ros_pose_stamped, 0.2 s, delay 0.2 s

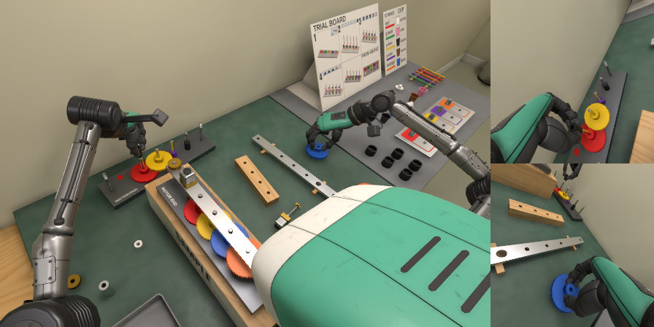R 498 -409 30, 3 3 -100, 80 60 4, 17, tips 14 33 124, 24 64 126, 7 66 125, -10 41 58, -21 41 52. L 714 69 115, 0 0 -100, -84 54 0, 8, tips 14 -32 124, 24 -55 125, 6 -57 125, -10 -43 56, -22 -41 51. Base. Camera 201 189 621, 48 -46 -75, -62 -78 8
right_pose: {position: {x: 0.4980, y: -0.4094, z: 0.0297}, orientation: {x: 0.446, y: 0.895, z: 0.020, w: 0.008}}
right_gripper: {position: 0.0171}
right_thumb: {thumb_x: 0.0144, thumb_y: 0.0327, thumb_z: 0.1241}
right_index: {index_x: 0.0237, index_y: 0.0638, index_z: 0.1256}
right_middle: {middle_x: 0.0065, middle_y: 0.0659, middle_z: 0.1253}
right_ring: {ring_x: -0.0097, ring_y: 0.0410, ring_z: 0.0581}
right_little: {little_x: -0.0211, little_y: 0.0407, little_z: 0.0521}
left_pose: {position: {x: 0.7136, y: 0.0693, z: 0.1148}, orientation: {x: -0.480, y: 0.877, z: -0.001, w: 0.002}}
left_gripper: {position: 0.0085}
left_thumb: {thumb_x: 0.0142, thumb_y: -0.0323, thumb_z: 0.1240}
left_index: {index_x: 0.0240, index_y: -0.0547, index_z: 0.1253}
left_middle: {middle_x: 0.0057, middle_y: -0.0568, middle_z: 0.1248}
left_ring: {ring_x: -0.0103, ring_y: -0.0430, ring_z: 0.0562}
left_little: {little_x: -0.0217, little_y: -0.0415, little_z: 0.0510}
base: {forward: 0.0000, left: 0.0000, turn_left: 0.000}

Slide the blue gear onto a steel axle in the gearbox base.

right_pose: {position: {x: 0.4975, y: -0.4099, z: 0.0384}, orientation: {x: 0.446, y: 0.895, z: 0.020, w: 0.007}}
right_gripper: {position: 0.0021}
right_thumb: {thumb_x: 0.0155, thumb_y: 0.0384, thumb_z: 0.1228}
right_index: {index_x: 0.0229, index_y: 0.0598, index_z: 0.1246}
right_middle: {middle_x: 0.0065, middle_y: 0.0638, middle_z: 0.1247}
right_ring: {ring_x: -0.0097, ring_y: 0.0423, ring_z: 0.0576}
right_little: {little_x: -0.0211, little_y: 0.0406, little_z: 0.0532}
left_pose: {position: {x: 0.7138, y: 0.0693, z: 0.1143}, orientation: {x: -0.480, y: 0.877, z: -0.001, w: 0.002}}
left_gripper: {position: 0.0000}
left_thumb: {thumb_x: 0.0157, thumb_y: -0.0428, thumb_z: 0.1210}
left_index: {index_x: 0.0224, index_y: -0.0484, index_z: 0.1230}
left_middle: {middle_x: 0.0056, middle_y: -0.0520, middle_z: 0.1226}
left_ring: {ring_x: -0.0107, ring_y: -0.0426, ring_z: 0.0558}
left_little: {little_x: -0.0213, little_y: -0.0414, little_z: 0.0509}
base: {forward: -0.0001, left: 0.0000, turn_left: 0.000}
